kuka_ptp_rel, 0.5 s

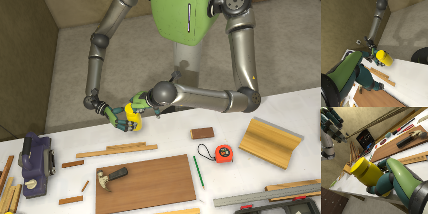R joints 30 31 -52 68 134 -62 -23, 456 -45 78, -61 76 -21, 78 63 0, 65, tips 15 10 125, 21 91 128, 4 87 125, -12 89 122, -28 90 109. L joints 50 31 -42 103 83 -89 -37, 479 72 242, 0 0 -100, 5 100 0, 83, tips 15 2 124, 24 -96 125, 6 -96 125, -10 -40 66, -21 -39 59. Camera 879 439 1019, -46 -35 -82, -51 86 -7

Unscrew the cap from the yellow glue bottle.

R: GRIP(49.7)
L: PTP_REL {A1 4.42, A2 -9.22, A3 -5.44, A4 -7.74, A5 4.21, A6 -5.63, A7 -13.85}
L: GRIP(83.7)
